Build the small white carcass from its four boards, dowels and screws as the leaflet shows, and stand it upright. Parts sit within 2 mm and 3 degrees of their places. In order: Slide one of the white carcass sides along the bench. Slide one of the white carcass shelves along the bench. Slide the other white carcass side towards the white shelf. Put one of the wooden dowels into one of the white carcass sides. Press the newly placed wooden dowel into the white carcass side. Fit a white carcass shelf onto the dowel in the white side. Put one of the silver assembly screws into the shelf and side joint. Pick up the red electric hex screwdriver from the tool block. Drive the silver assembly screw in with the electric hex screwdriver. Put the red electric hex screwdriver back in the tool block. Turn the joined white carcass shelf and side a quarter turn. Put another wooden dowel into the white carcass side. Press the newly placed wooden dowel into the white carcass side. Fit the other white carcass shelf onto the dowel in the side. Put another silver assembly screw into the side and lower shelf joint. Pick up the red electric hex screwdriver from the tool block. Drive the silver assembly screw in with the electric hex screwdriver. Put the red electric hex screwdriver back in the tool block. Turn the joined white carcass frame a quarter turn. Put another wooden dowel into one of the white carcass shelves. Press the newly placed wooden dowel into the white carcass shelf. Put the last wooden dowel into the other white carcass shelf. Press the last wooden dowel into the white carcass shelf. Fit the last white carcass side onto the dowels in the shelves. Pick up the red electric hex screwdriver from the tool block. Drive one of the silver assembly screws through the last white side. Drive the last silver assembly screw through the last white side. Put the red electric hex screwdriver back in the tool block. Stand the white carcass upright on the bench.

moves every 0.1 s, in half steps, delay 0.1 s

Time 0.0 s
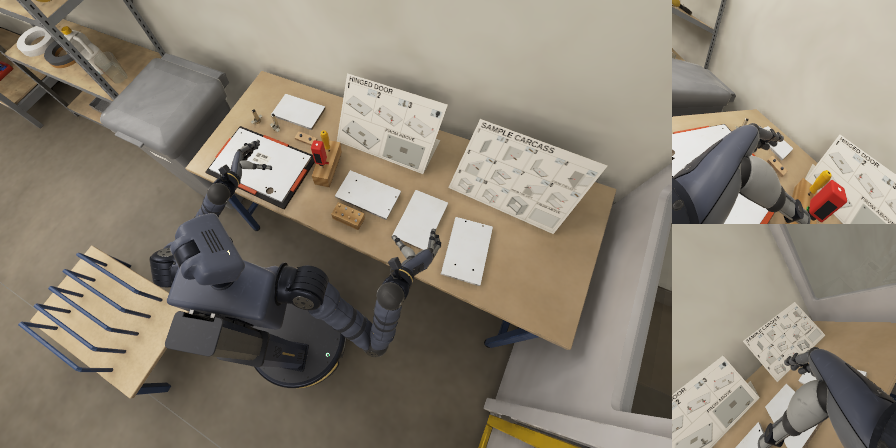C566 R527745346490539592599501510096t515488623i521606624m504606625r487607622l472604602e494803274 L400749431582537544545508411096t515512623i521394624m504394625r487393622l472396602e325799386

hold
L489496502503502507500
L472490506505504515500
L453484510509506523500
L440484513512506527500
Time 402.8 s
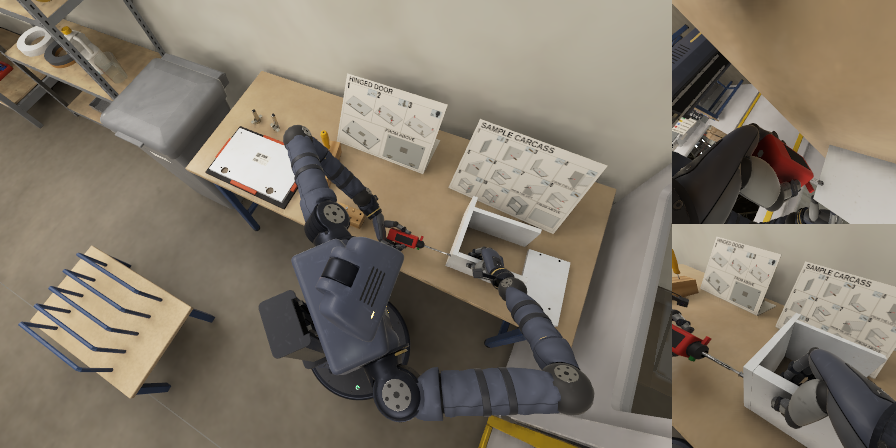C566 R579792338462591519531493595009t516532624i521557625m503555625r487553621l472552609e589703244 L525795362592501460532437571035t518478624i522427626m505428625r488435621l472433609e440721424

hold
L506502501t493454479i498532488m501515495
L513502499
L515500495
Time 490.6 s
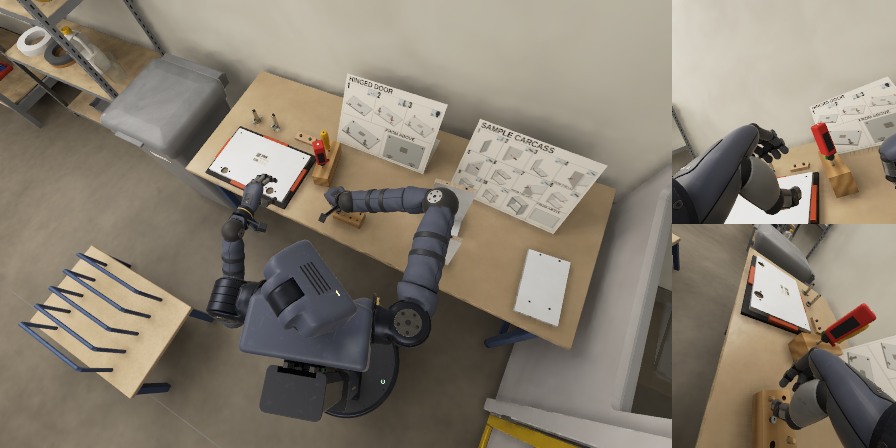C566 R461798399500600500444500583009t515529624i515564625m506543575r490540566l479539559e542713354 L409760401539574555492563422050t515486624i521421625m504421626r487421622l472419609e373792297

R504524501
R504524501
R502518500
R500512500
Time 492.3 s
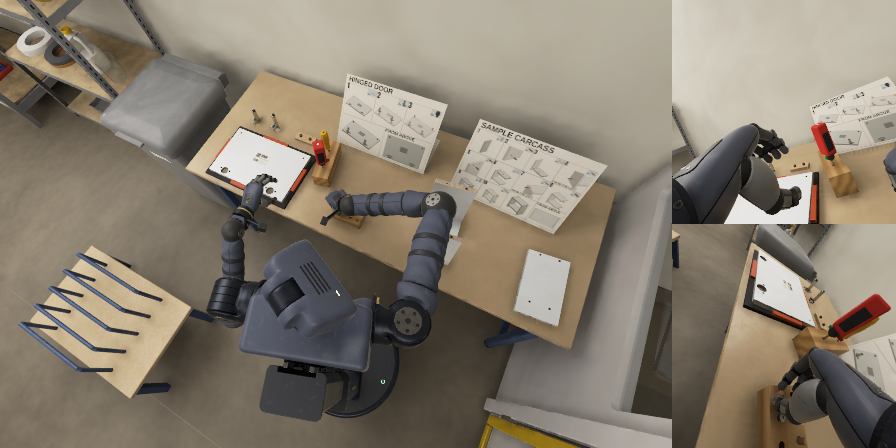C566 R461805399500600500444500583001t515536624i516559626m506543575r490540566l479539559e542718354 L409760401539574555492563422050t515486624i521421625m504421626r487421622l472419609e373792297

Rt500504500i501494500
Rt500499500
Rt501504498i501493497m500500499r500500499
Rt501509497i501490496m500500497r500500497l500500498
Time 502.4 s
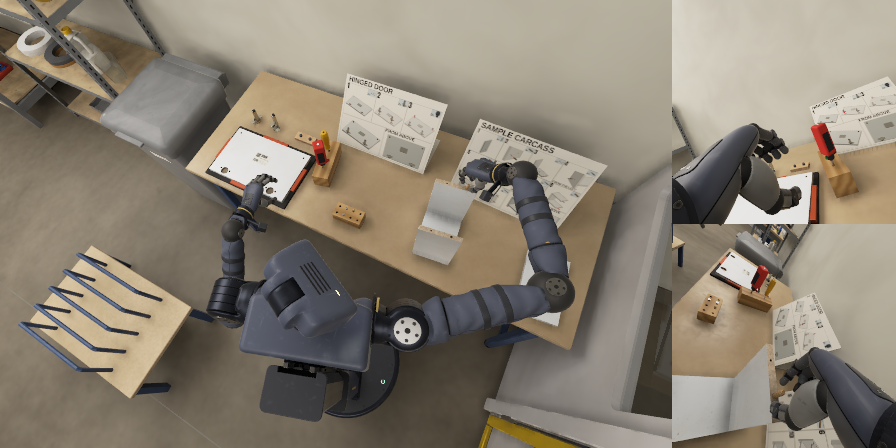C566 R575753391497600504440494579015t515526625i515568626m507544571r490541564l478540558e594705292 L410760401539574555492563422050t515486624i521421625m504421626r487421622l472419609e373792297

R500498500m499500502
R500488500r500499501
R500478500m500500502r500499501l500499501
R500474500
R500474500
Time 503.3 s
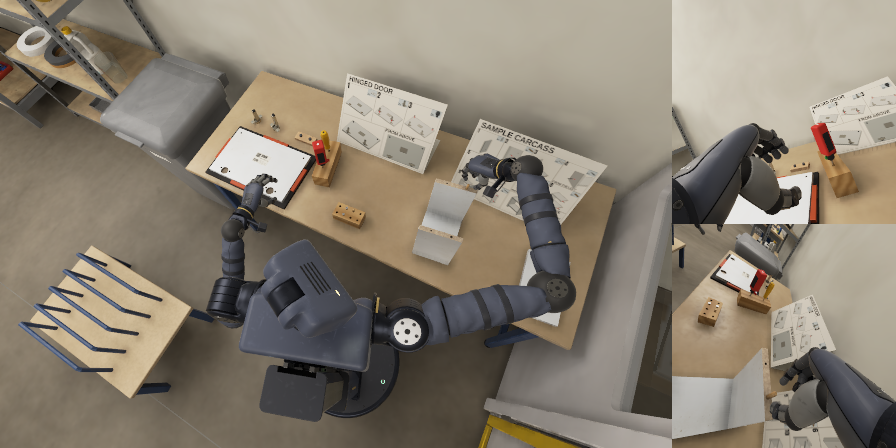C566 R576746390498600503440496580015t515526625i515568626m507544574r490540566l478539560e594704292 L409760401539574555492563422050t515486624i521421625m504421626r487421622l472419609e373792297

R508502490
R503502497498500498500
hold
hold
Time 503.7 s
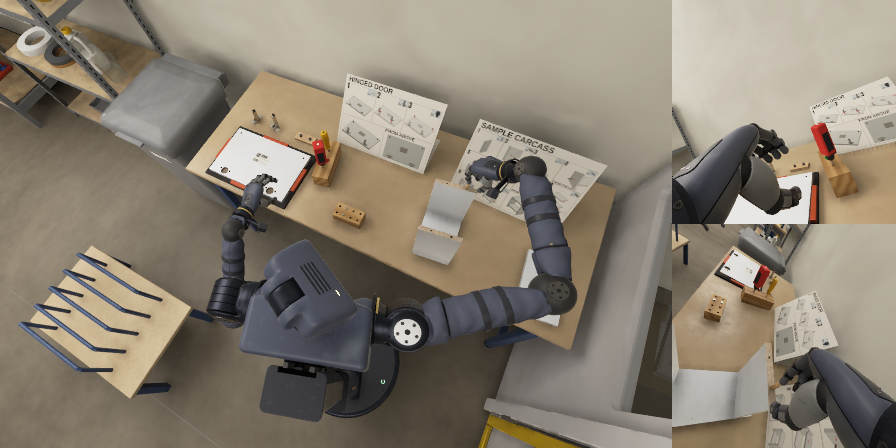C566 R578747387500600500439500580015t515526625i515568626m507544574r490540566l478539560e594704291 L410760401539574555492563422050t515486624i521421625m504421626r487421622l472419609e373792297

hold
R500504500
R500508500
R500508498
R500508498
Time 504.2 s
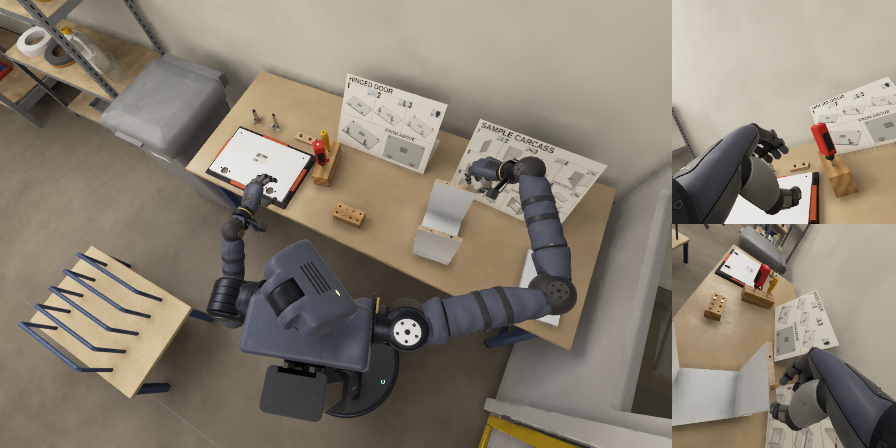C566 R578747387500600500439500580015t515526625i515568626m506544574r490540566l478539560e594704291 L409760401539574555492563422050t515486624i521421625m504421626r487421622l472419609e373792297

R500510500
R500510500
R502512498
R502516498i499500499
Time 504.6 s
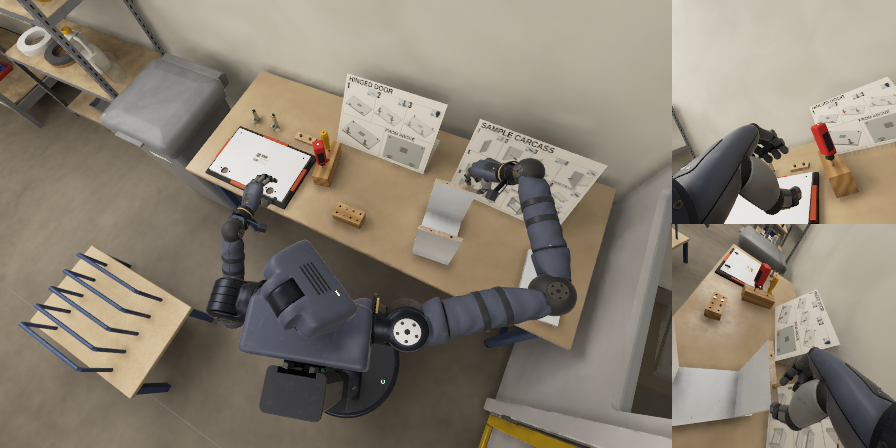C566 R578749387500600500440500580015t515526625i515567626m507544574r490540566l478539560e594704291 L409760400539573555492563423050t515486624i521421625m504421626r487421622l472419609e373792297

R502518498
R504520499
R504524499
R507526497
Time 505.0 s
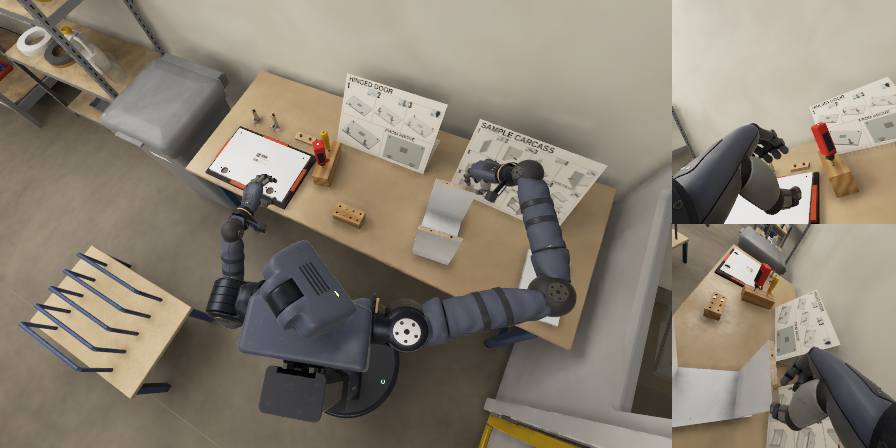C566 R578750387500600501439499580015t515526625i515567625m507544574r490540566l478539560e595705290 L409760400539573555492563423050t515486624i521421625m504421626r487421622l472419609e373792297

R507528497i500501501
R507530497
R507534495
R507536495
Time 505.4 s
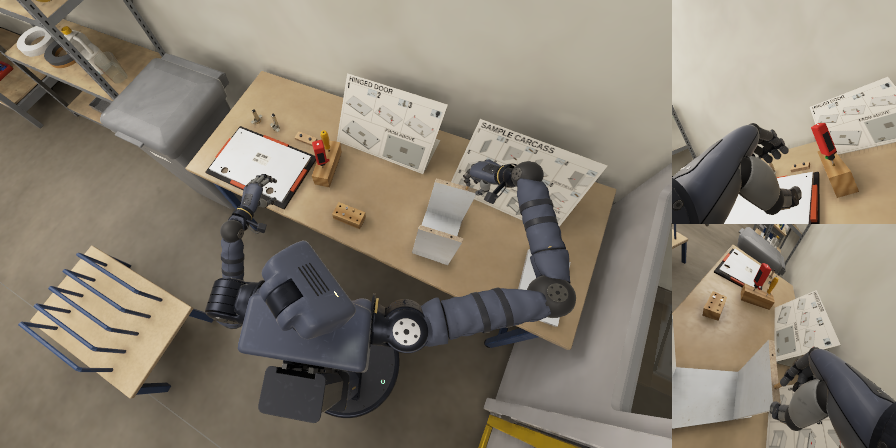C566 R578751387499600502439498580014t515526625i515566624m507544574r490540566l478539560e595705290 L409760400539573555492563423050t515486624i521421625m504421626r487421622l472419609e373792297

R509538496i500502502e499496504
R509542496e500500502
R509544496e500504500
R509548496
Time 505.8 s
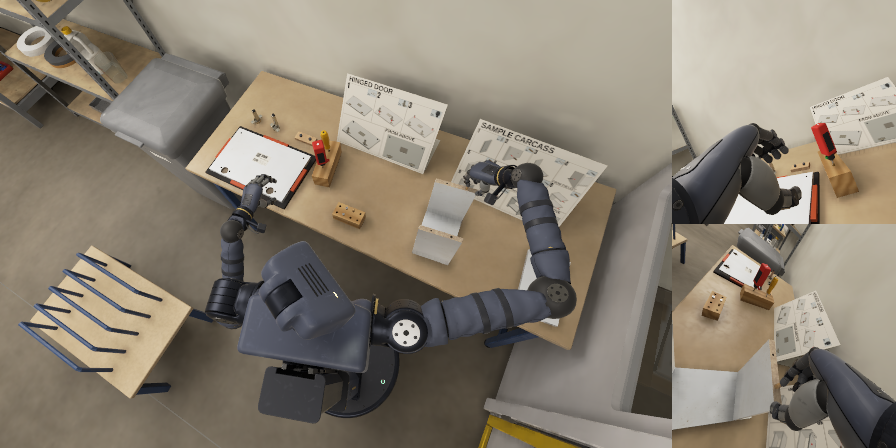C566 R578751387499600504439497580014t515526625i515566625m507544574r490540566l478539560e595705290 L409760400539573556492563423050t515486624i521421625m504421626r487421622l472419609e373792297

R510550494i500504502
R511552494
R511552494i500505502
hold
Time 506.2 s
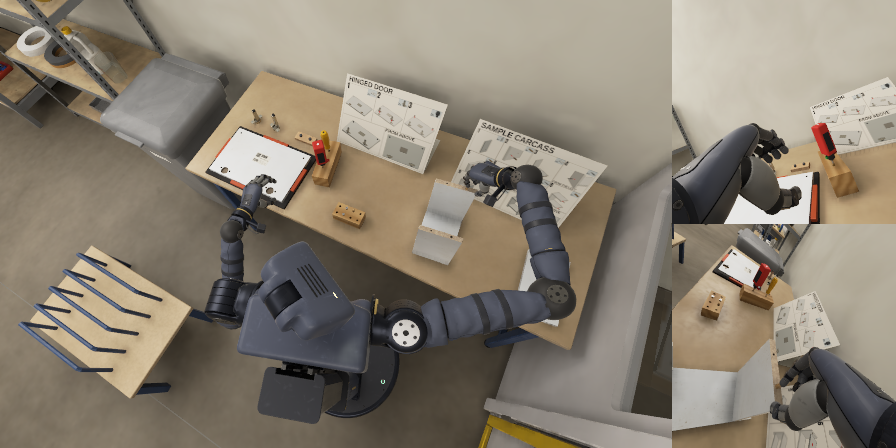C566 R578752387499600505440496580014t515526625i515565625m507544574r490540566l478539560e595705290 L409759400539573556492563423050t515486624i521421625m504421626r487421622l472419609e373792297

Ri500505501
Ri500506501
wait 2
R509554496i500506502
R509556496
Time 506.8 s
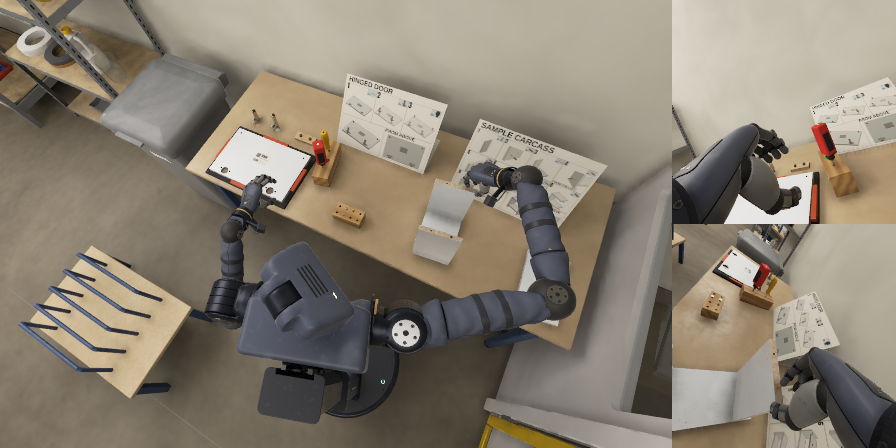C566 R578753387498600505440495580014t515526625i515566625m507544574r490540566l478539560e595706289 L409759400539573556492563423050t515486624i521421625m504421626r487421622l472419609e373792297

R509556496
Ri500507503
Ri500508503
R511556494
Ri500509502
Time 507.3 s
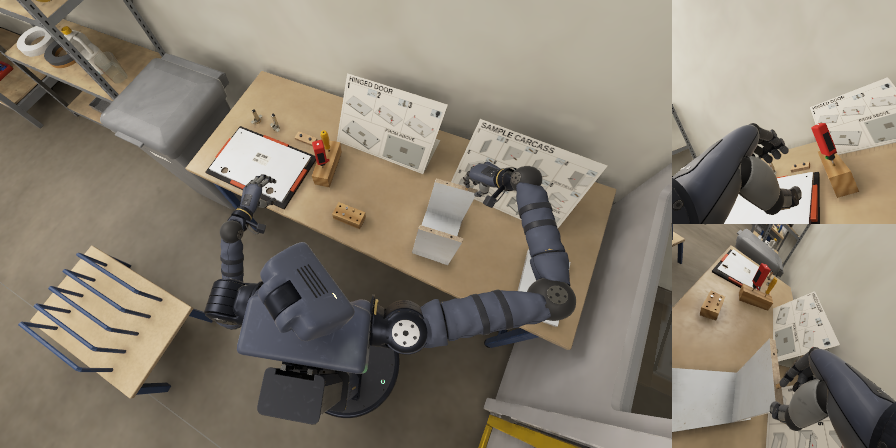C566 R578753387498600505440495580014t515526625i515565625m507544574r490540566l478539560e595706289 L409759400539573556492563423050t515486624i521421625m504421626r487421622l472419609e373792297

R511558496i501509502
R509562496i501509502
hold
Ri500510502
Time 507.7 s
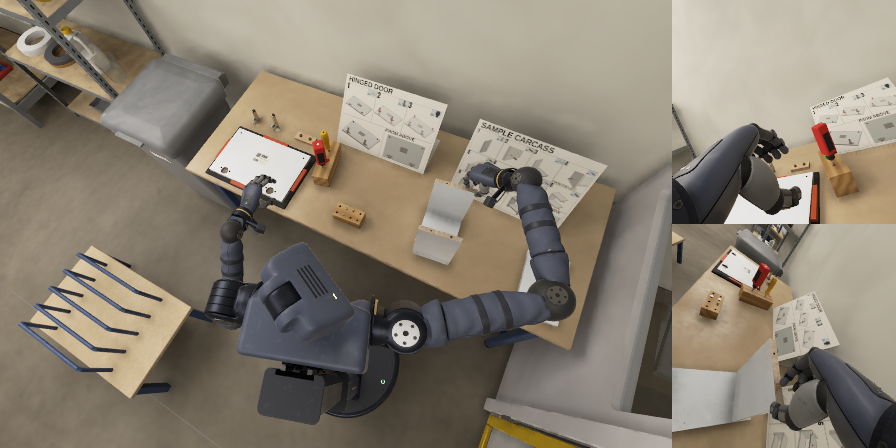C566 R578753387498600506440494580014t515526625i515566625m507544574r490540566l478539560e595706289 L409759400539573556492563423050t515486624i521421625m504421626r487421622l472419609e373792297

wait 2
R509548496i500511503
R509534496
R506516499
R500498500t500503500i500501501
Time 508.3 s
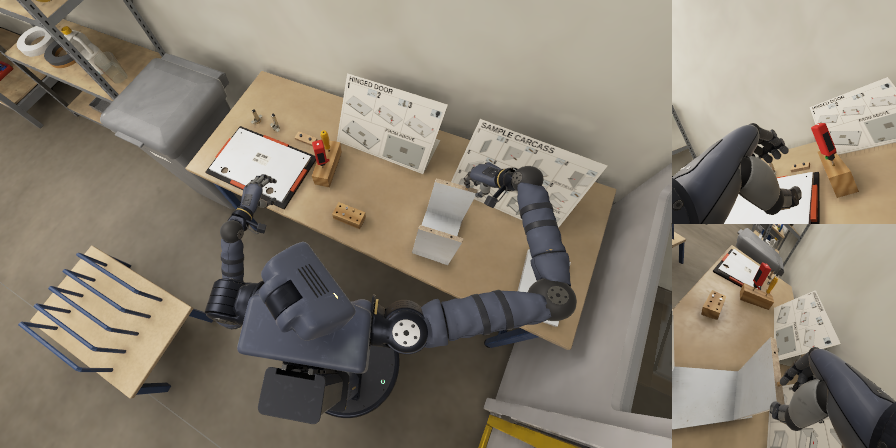C566 R579753386499600504440496580016t515526625i515569627m507544574r490540566l478539560e595706289 L409759400539573556492563423050t515486624i521421625m504421626r487421622l472419609e373792297

R487472503493502496500i500499500
R468446505497504497500i500495499
R436462502498510498500i500496499
R407492504498516498500i500496499e496480509
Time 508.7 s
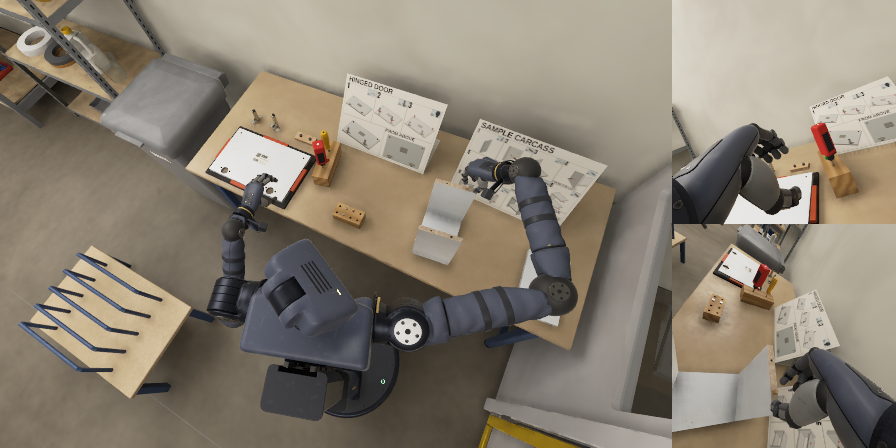C566 R574746387500600500442500581012t515529625i515568627m507544574r490540566l478539560e594704290 L410759401539574555492563422050t515486624i521421625m504421626r487421622l472419609e373792297

R397514510497516497500e494480519
R399524515498514500500e492482529
R399532515498512500500e488480538
R399532513498510500500e483476548
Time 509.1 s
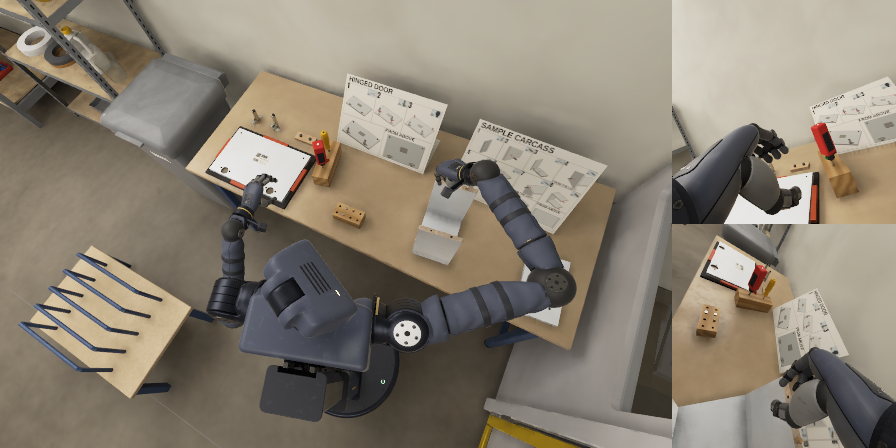C566 R552749389502600498451503587011t515529625i515565626m507544574r490540566l478539560e593700294 L409760401539574555492563422050t515486624i521421625m504421626r487421622l472419609e373792297

R401536513500508500500e480480555
R405542514500508500500e475480560
R407546514500508500500e469482565
R407546514502506502500e465486568
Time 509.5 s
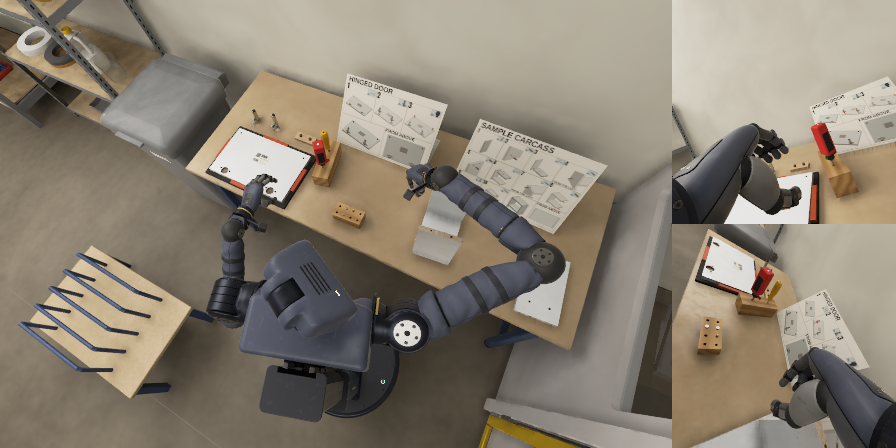C566 R530758392503600497457504590011t515529625i515565626m507544574r490540566l478539560e588695307 L409760400539574555492563422050t515486624i521421625m504421626r487421622l472419609e373792297

R407548514502506502500
R409550513502506502500
R409554513503506503500
R411556513503506503500
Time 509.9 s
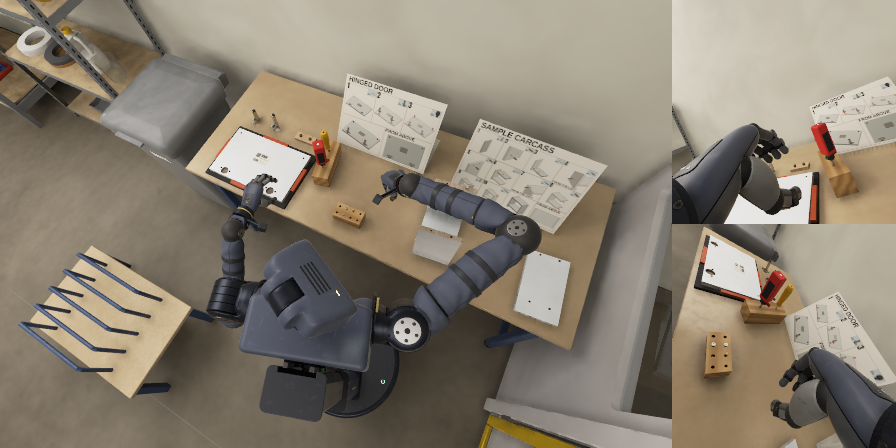C566 R510769395501600497461503592011t515529625i515565626m507544574r490540566l478539560e579693323 L409760400539574555492563422050t515486624i521421625m504421626r487421622l472419609e373792297

R413556512e446528570
R416558510502506502500e440532567
R418562509504506501500
R424564510504506501500
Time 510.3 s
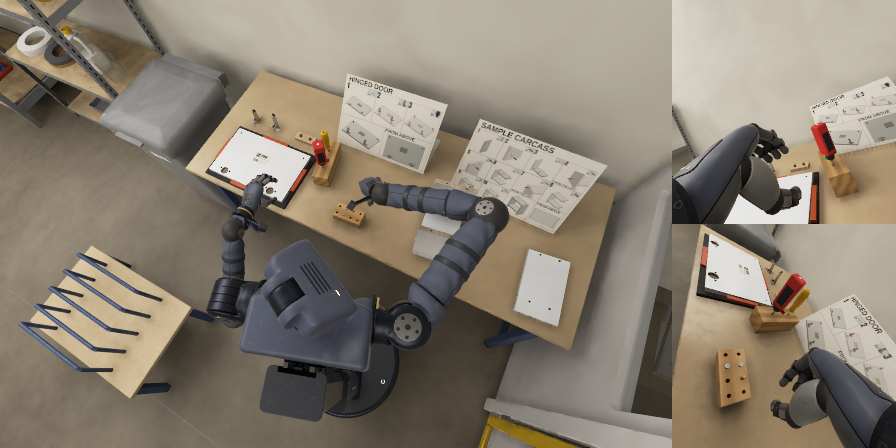C566 R491782397500600498465502594011t515529625i515565626m507544574r490540566l478539560e567699338 L409760401539574555492563422050t515486624i521421625m504421626r487421622l472419609e373792297

R437560509502506500500
R452552506502504500500
R473542502
R492534500e486522509
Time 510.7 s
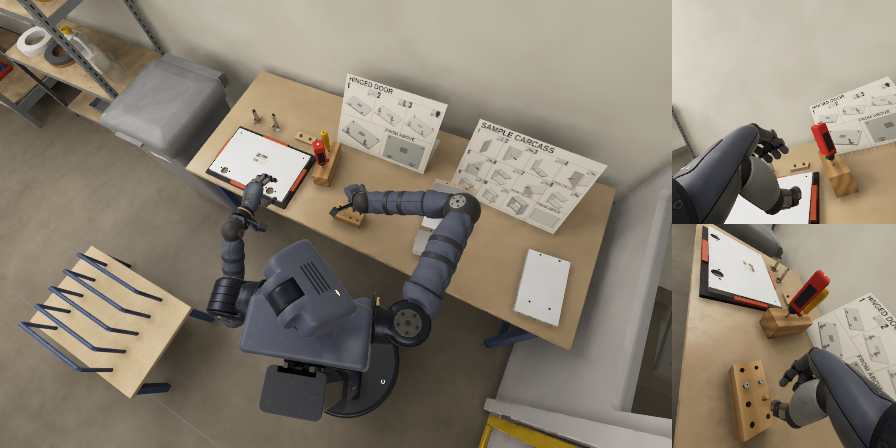C566 R478794399500600500468500595011t515529625i515565626m507544574r490540566l478539560e555711348 L409760401539574555492563422050t515486624i521421625m504421626r487421622l472419609e373792297

R500520498
hold
hold
hold
R500506500
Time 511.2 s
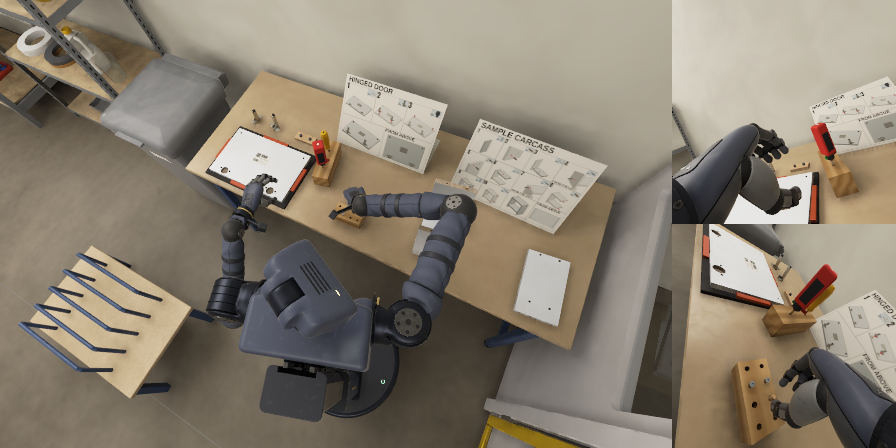C566 R478798399500600500468500595011t515529625i515565626m507544574r490540566l478539560e553714349 L409760401539574555492563422050t515486624i521421625m504421626r487421622l472419609e373791297

R500510500
R500508500
hold
hold
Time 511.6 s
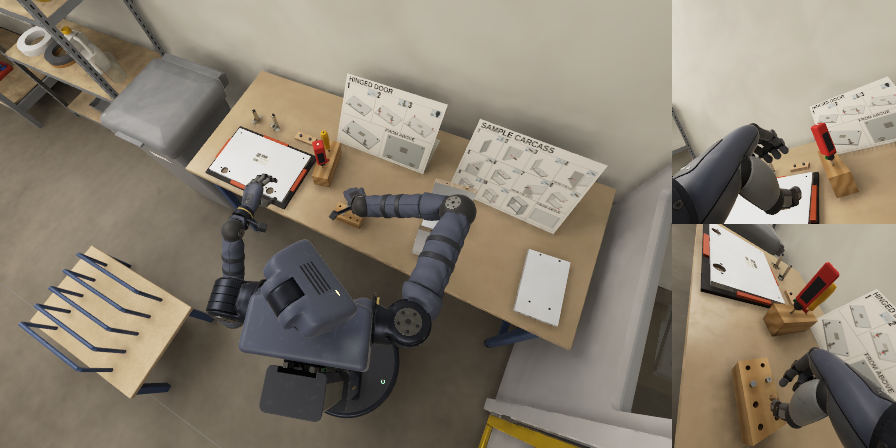C566 R478799399500600500468500595011t515529625i515565626m507544574r490540566l478539560e553715349 L409760401539574555492563422050t515486624i521421625m504421626r487421622l472419609e373791297

hold
R500510500
R502520500500502500500
R502520500
R502516500
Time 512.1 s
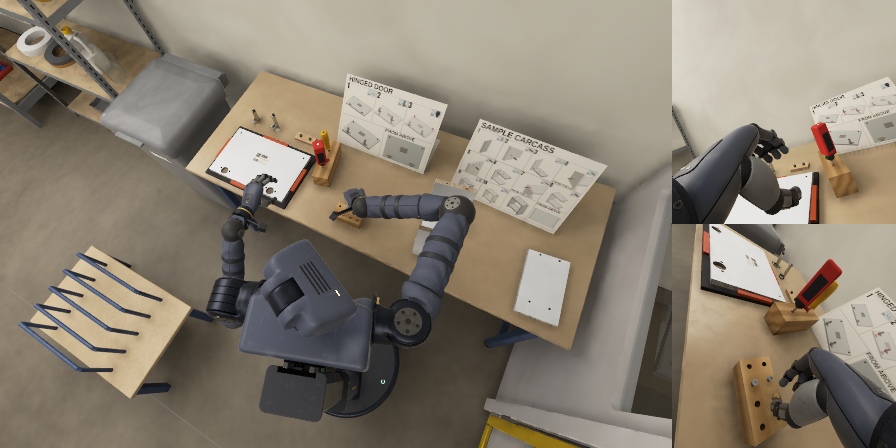C566 R478801399500600500468500595011t515529625i515565626m507544574r490540566l478539560e553717350 L409760400539574555492563422050t515486624i521421625m504421626r487421622l472419609e373791297

R500514500
R500512500
hold
hold
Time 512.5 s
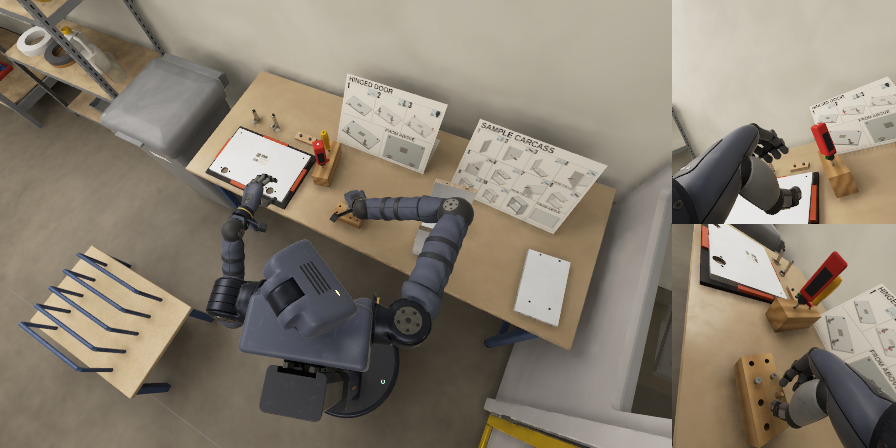C566 R478805399500600500469500595011t515529625i515565626m507544574r490540566l478539560e553719350 L409760401539574555492563422050t515486624i521421625m504421626r487421622l472419609e373791297

hold
hold
Ri499499499
R502502498
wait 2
Rt499499500
R500502500
Rt499504500i500498501
Rt499505500i500497501
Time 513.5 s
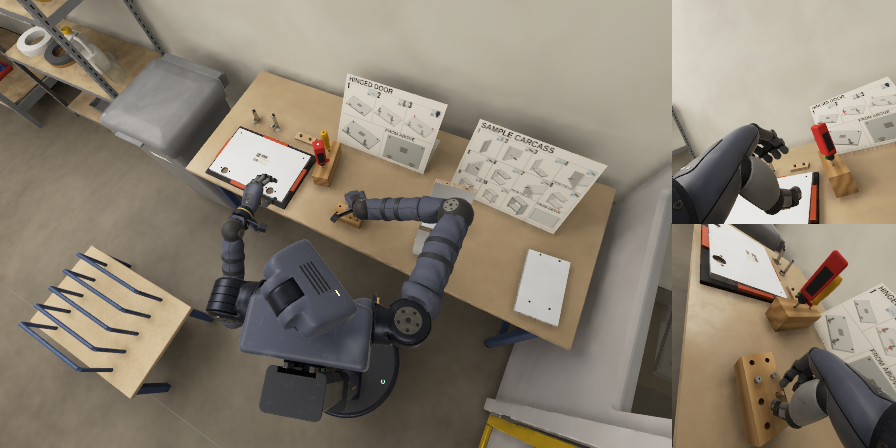C566 R478805399500600500469500595009t515530624i515564625m507544574r490540566l478539560e553719349 L409760400539574555492563422050t515486624i521421625m504421626r487421622l472419609e373791297

Rt500505500i501495500
Rt500505500i501493500
Rt500505500i501493500
Rt500505500i501493500
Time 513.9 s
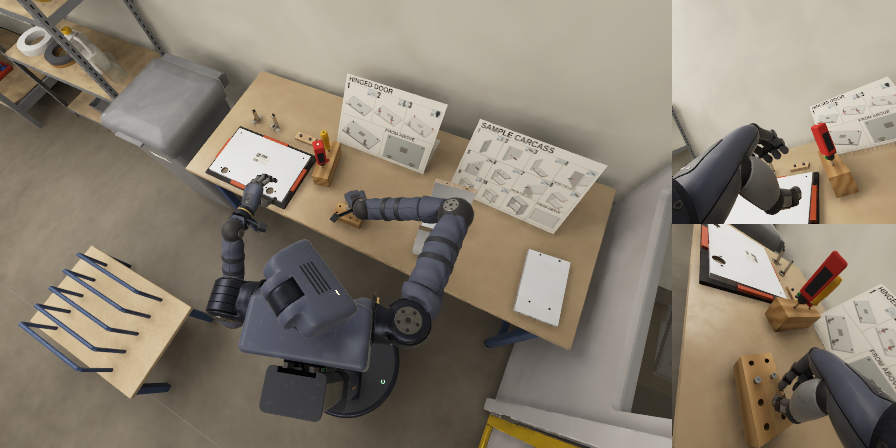C566 R478805399500600500469500595001t515536625i516560626m507544574r490540566l478539560e553719349 L409760401539574555492563422050t515486624i521421625m504421626r487421622l472419609e373791297

Rt500505500i501492499
Rt500503499i501493498
Rt501507497i502490496m500500498r500500498l501501498
Rt501509496i502489496m500500497r500500497
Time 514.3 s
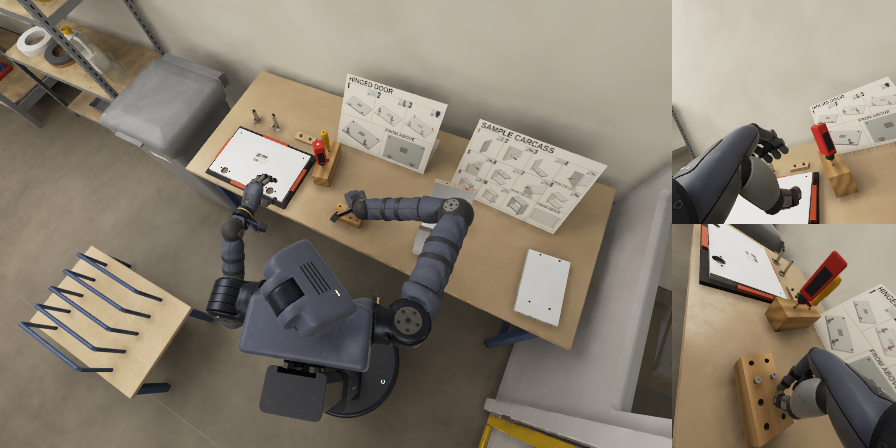C566 R478805399500600500469500595000t515537625i516556627m506544574r490540566l478539560e553719349 L409760400539574555492563422050t515486624i521421625m504421626r487421622l472419609e373791297

Rt501510496m500500497r500500497l501501497
Rt501511497m500500497r500500497
Rt501510497m500500497r500500497l501500498
Rm500500497r500500497l500500498
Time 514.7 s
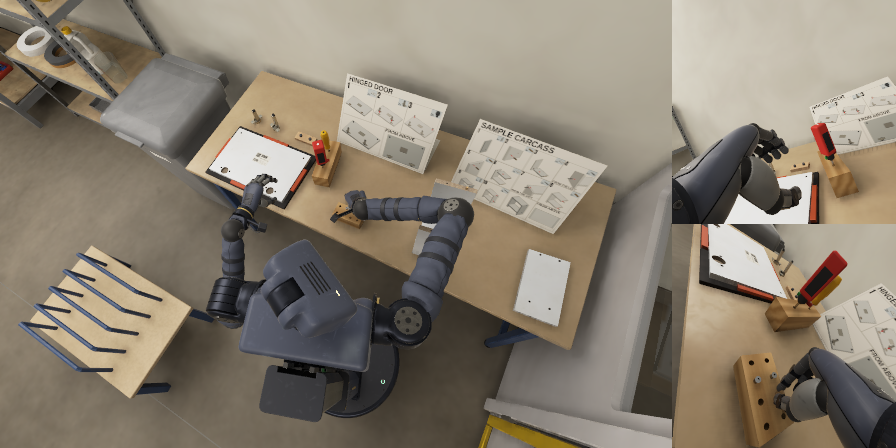C566 R478805399500600500469500595000t515538624i517556626m507544570r490540562l479540556e553719349 L409760400539574555492563422050t515486624i521421625m504421626r487421622l472419609e373791297

hold
Rt502509497m500500497r500501497l500500498
R500500500
R500498500m500500497r500501498l500501498
R500496500t502508498i501491497m500500497r500501498l500501498
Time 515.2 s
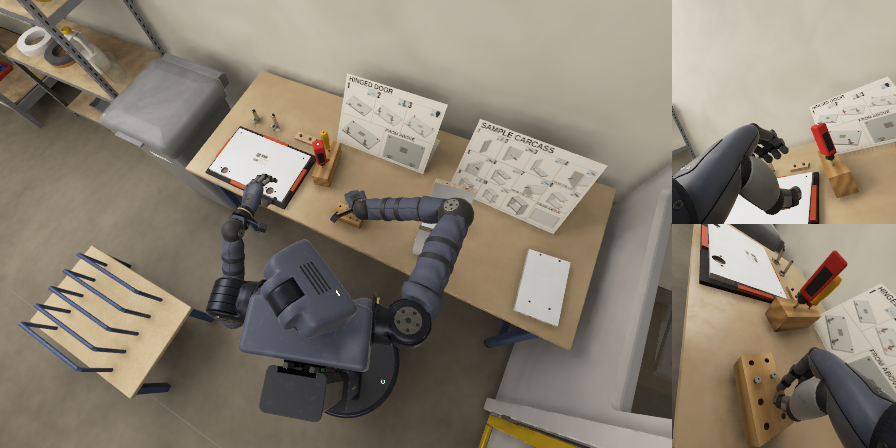C566 R478805399500600500469500595000t515538624i517556626m507544566r490541558l479540553e553719349 L409760400539574555492563422050t515486624i521421625m504421626r487421622l472419609e373791297

R500494500t501506499i500493498m500500499r500502499l500501499
R500490500i500494498m500500501r500501501l500500501
R500488500m500500503r500500502
R500486500r500499503l501499502
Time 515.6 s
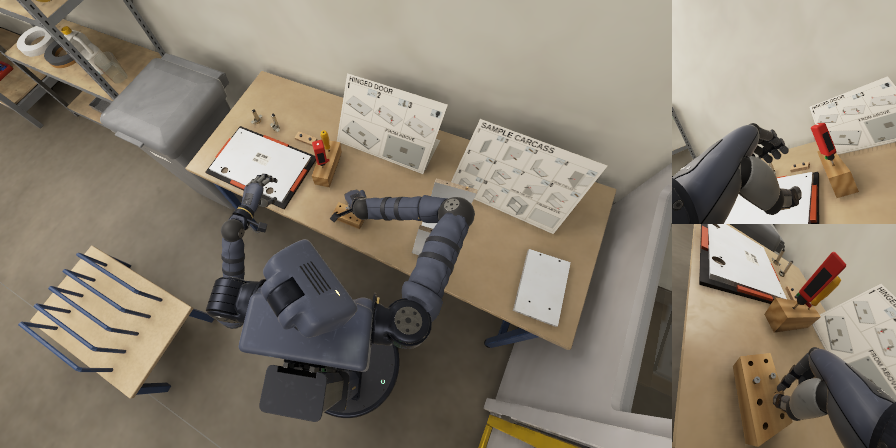C566 R478803399500600500469500595000t515538625i516556626m507544565r490542557l478541552e553718349 L409760401539574555492563422050t515486624i521421625m504421626r487421622l472419609e373791297

R500484500e502480500
R500482500
R498482500
R500488500
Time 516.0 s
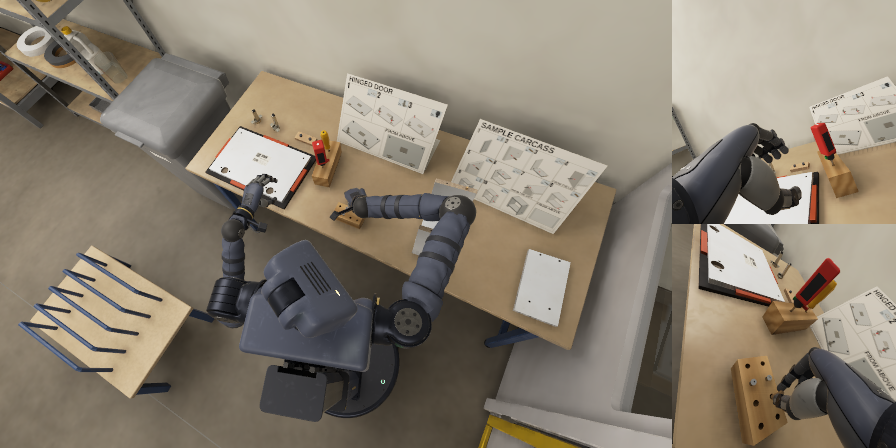C566 R478800399500600500469500595000t515538625i516556626m507544567r490541560l479540554e553715349 L409760401539574555492563422050t515486624i521421625m504421626r487421622l472419609e373792297

R500496498
hold
hold
R500490500
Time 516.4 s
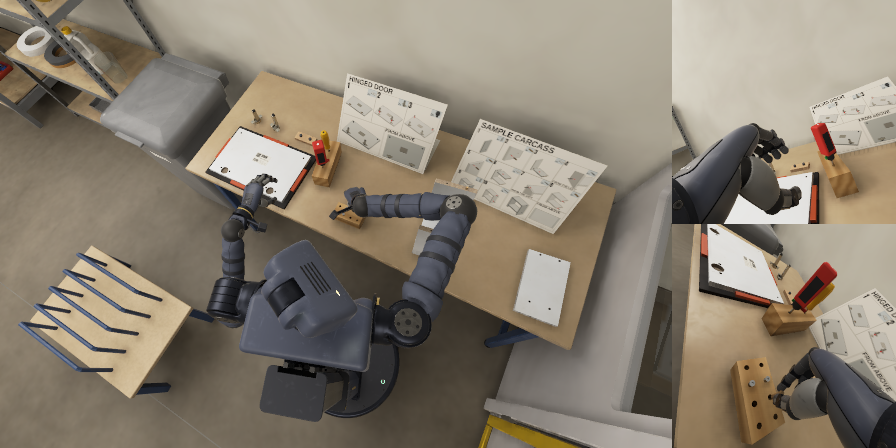C566 R478798399500600500469500595000t515538625i516556626m507544567r490541560l479540554e554714349 L409760401539574555492563422050t515486624i521421625m504421626r487421622l472419609e373792297

R502478498
R510468494
R519462488
R531452480
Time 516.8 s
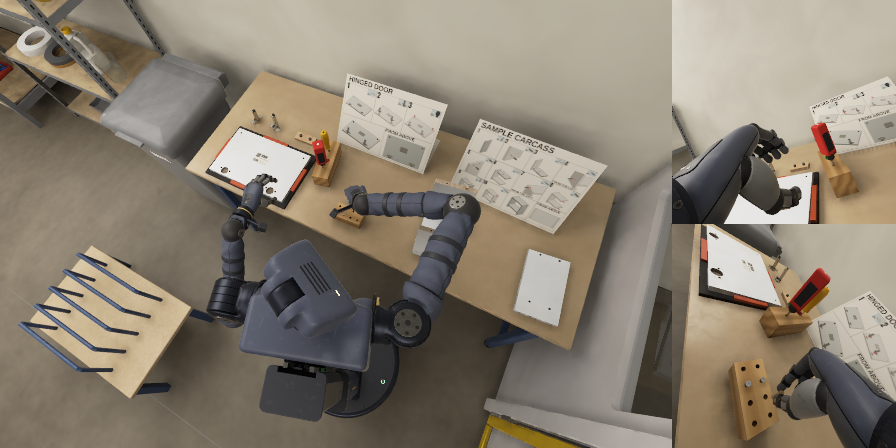C566 R479793398500600500469500595000t515538625i516556626m507544567r490541560l479540554e555711348 L409760401539574555492563422050t515486624i521421625m504421626r487421622l472419609e373792297

R541442472e542456466
R550434466502500500500e551448454
R558430461502502500500t501507497i501493498m500500501
R562430458t501508497i501492498
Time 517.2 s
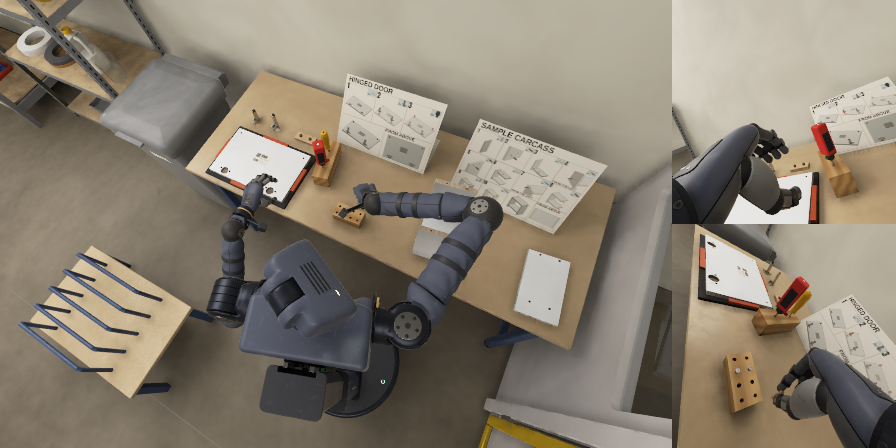C566 R489780392500600502469498595000t515538625i516556626m507544567r490541560l479540554e565702341 L409760401539574555492563422050t515486624i521421625m504421626r487421622l472419609e373792297

R564430459t502509497i502491497m500500499r499501499l500501499
R567434457500500498500t502509497i502490497m500500498r499501498
R567438455t502510497i502489497m500500497r500501498l500501498e554472412
R570440454m500500497r500501498e552482405
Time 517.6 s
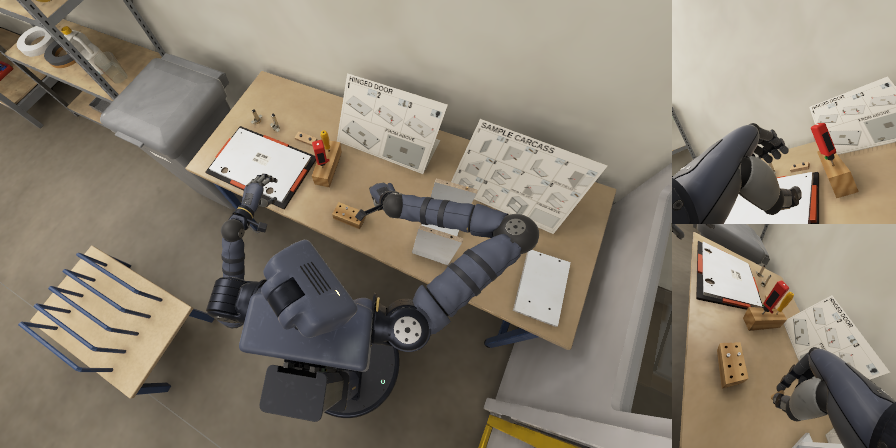C566 R504765382500600503470498595000t516538624i517556626m507544566r490542559l478541553e578695324 L409760401539574555492563422050t515486624i521421625m504421626r487421622l472419609e373792297

R571444454500500500500t501510497i501489496m500501498r500501498l500501498e551498397
R576450453500500498500m500501498e546514393
R578454452e543528389
R581458450e535542389
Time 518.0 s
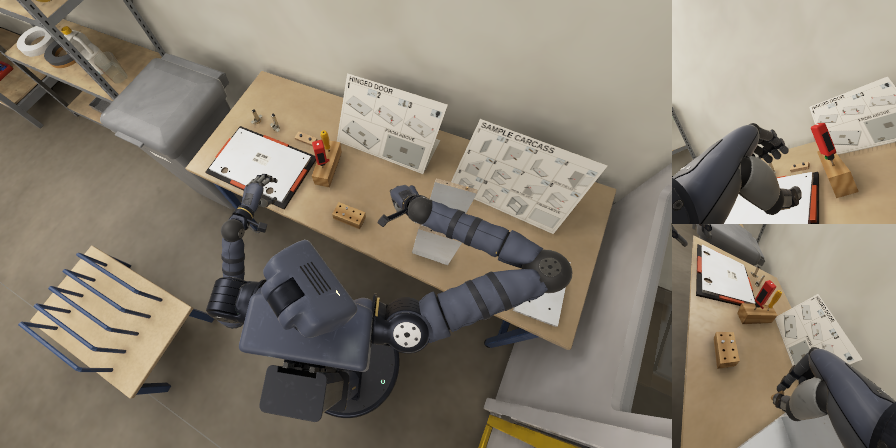C566 R520753372500600504470497595000t515538625i516555626m507545563r490543557l478542551e590694301 L410760400539574555492563422050t515486624i521421625m504421626r487421622l472419609e373792297

R583464449
R584472445500502498500
R586480445
R586490445
